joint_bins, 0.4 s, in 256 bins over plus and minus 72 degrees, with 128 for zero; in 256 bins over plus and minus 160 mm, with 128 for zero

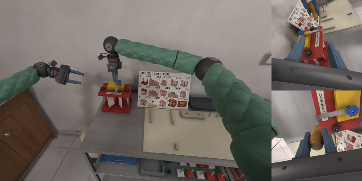R joints 88 27 -80 94 88 -99 -6, 812 -18 1184, 0 -1 -100, 95 -30 0, 26. L joints 70 51 -68 88 144 -66 70, 843 198 1195, -11 -94 -31, -79 27 -54, 50. Torso joints 788. Base. Camera 153 -13 1563, 79 -17 -59, -20 -98 1

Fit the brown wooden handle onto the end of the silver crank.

126 127 127 127 126 130 127 0 128 128 128 128 128 128 128 116 129 128 128 128
